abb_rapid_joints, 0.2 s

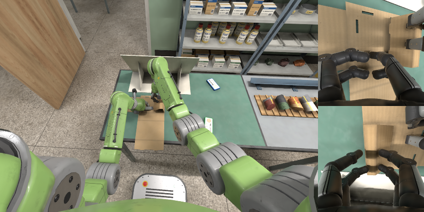R joints -26 34 14 56 126 134 63, 575 25 916, 1 -8 -100, -4 100 -8, 31, tips 18 -24 147, 18 23 147, -18 23 147, -18 -13 141. L joints 1 -23 51 74 49 -93 122, 528 116 875, 39 -35 -85, 1 -92 38, 0, tips 0 2 146, 18 -11 108, -18 -11 108, -18 11 108. Torso joints 764. Base. Head 4 58. Camera 97 6 1597, 53 4 -85, 7 -100 0
T_ROB_R: MoveAbsJ [-26.1,34.3,13.8,56.2,126.0,133.7,63.1], vmax, fine, tool0;
T_ROB_R: g_MoveTo 31.0;
T_ROB_R: Set_thumb [18.4,-23.7,146.6];
T_ROB_R: Set_index [18.4,23.3,146.7];
T_ROB_R: Set_middle [-18.4,23.1,146.7];
T_ROB_R: Set_ring [-18.4,-12.6,140.8];
T_ROB_L: MoveAbsJ [0.7,-23.1,50.7,73.7,48.8,-92.8,122.0], vmax, fine, tool0;
T_ROB_L: g_MoveTo 0.0;
T_ROB_L: Set_thumb [0.2,2.1,145.6];
T_ROB_L: Set_index [18.4,-10.7,107.9];
T_ROB_L: Set_middle [-18.4,-11.2,108.4];
T_ROB_L: Set_ring [-18.4,11.2,108.3];
Set_torso [764.2];
Set_base [0.0,0.0,0.0];
Set_head [4.1,58.1];

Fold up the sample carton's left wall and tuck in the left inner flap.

T_ROB_R: MoveAbsJ [-26.5,36.0,11.7,54.1,126.7,131.3,64.9], vmax, fine, tool0;
T_ROB_R: g_MoveTo 38.8;
T_ROB_R: Set_thumb [18.4,-26.5,146.8];
T_ROB_R: Set_index [18.4,30.8,146.9];
T_ROB_R: Set_middle [-18.4,27.0,146.8];
T_ROB_R: Set_ring [-18.4,-36.6,148.8];
T_ROB_L: MoveAbsJ [0.6,-22.5,49.9,72.7,48.3,-92.4,121.7], vmax, fine, tool0;
T_ROB_L: Set_thumb [-0.8,2.7,146.6];
T_ROB_L: Set_index [18.4,-10.8,107.8];
T_ROB_L: Set_middle [-18.4,-11.4,108.2];
T_ROB_L: Set_ring [-18.4,11.4,108.2];
Set_torso [763.2];
Set_base [0.0,0.2,0.0];
